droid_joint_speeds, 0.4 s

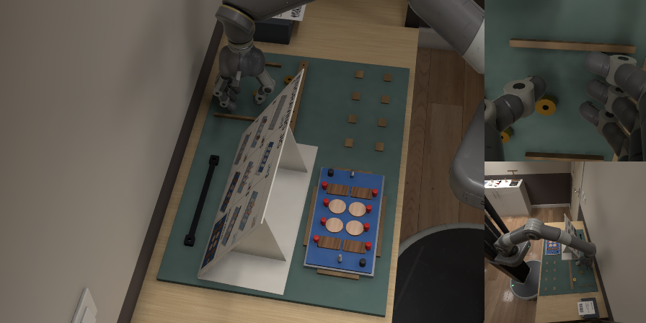R joints 2 48 12 77 -29 66 -22, 710 60 59, -2 -1 -100, 96 28 -2, 41, tips 0 -32 176, 30 28 178, 0 33 178, -30 28 178. Torso joints 729. Base. Camera 36 1221 1487, 32 -53 -78, -88 -47 -4

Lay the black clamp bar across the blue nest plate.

[-0.35, 0.15, -0.01, -0.30, -0.05, 0.18, 0.23, 0.75, 0.000, 0.000, 0.000, 0.000, 0.000, 0.000, 0.000, 0.000, 0.000, 0.000, 0.000, 0.000, 0.000, 0.000, 0.000, 0.000]
